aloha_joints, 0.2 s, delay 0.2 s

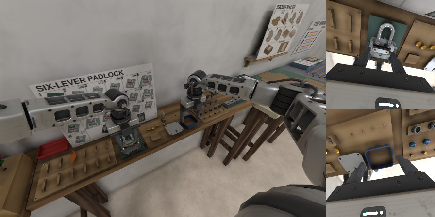R joints 66 58 -75 86 -102 84 -157, 476 -355 55, 0 0 -100, 6 -100 0, 91. L joints 88 2 -108 70 -86 73 -108, 470 -35 53, 0 0 -100, 7 -100 0, 55. Torso joints 409. Base. Camera 117 -36 492, 70 -32 -64, -42 -91 0
[1.534, 0.031, -1.878, 1.221, -1.497, 1.271, -1.892, 0.50, 1.154, 1.017, -1.301, 1.499, -1.783, 1.465, -2.735, 0.83, 0.409, 0.000, 0.000, 0.000]

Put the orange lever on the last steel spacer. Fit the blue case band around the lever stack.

[1.616, 0.175, -1.902, 1.348, -1.455, 1.266, -1.600, 0.50, 1.177, 1.022, -1.322, 1.504, -1.771, 1.466, -2.732, 0.83, 0.405, 0.000, 0.000, 0.000]
